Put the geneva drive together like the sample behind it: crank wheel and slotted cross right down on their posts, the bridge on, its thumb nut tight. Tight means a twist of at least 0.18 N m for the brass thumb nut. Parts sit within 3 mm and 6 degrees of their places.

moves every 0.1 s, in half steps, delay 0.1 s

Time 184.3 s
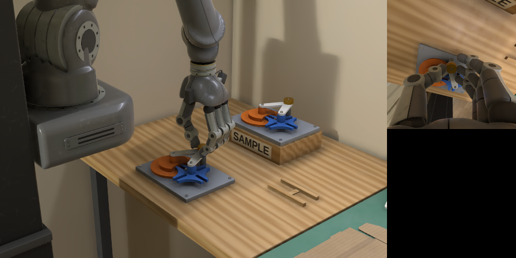C524 R505651569500600500582500443022t500477676i530520678m500522679r470520678e470492550

R501502498500550500500t500511496i500495498m500492497r500495498
R503500500500562500500
R501500498500566500500i500498499
R501502498500566500500
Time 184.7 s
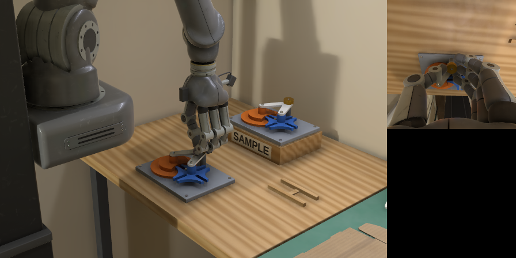C524 R505651569500600500557500418021t500478676i530515677m500522679r470515676e466493552

R501500498500566500500
R500500497500566500500
R495502496500566500500
R490502497499566502500
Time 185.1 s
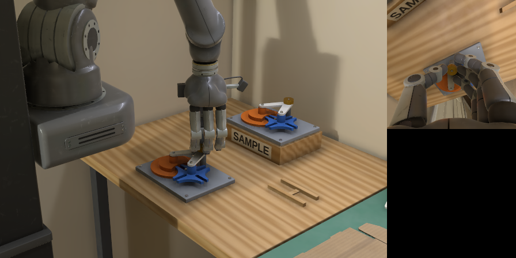C524 R506651570501600500509500400021t500479675i530514676m500524679r470514676e462494556

R484502498500566503500
R479502501500568503500
R473502504502568504500i500499500
R471502510502568504500t500504499m500493498r500497500
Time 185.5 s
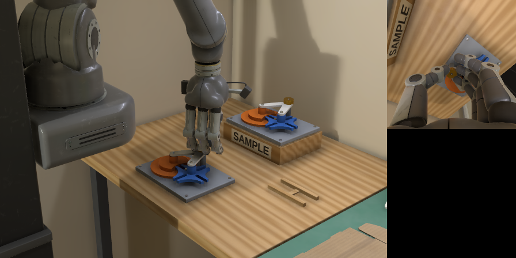C524 R508651567503600499455501411012t500485673i530514676m500520678r470517677e455498562

R469502516502570507500
R478504511501568506500
R485508509500566503500t500501500i500501500m500494498r500501500
R493510505500562503500t500499501i500502501m500495499r500502501
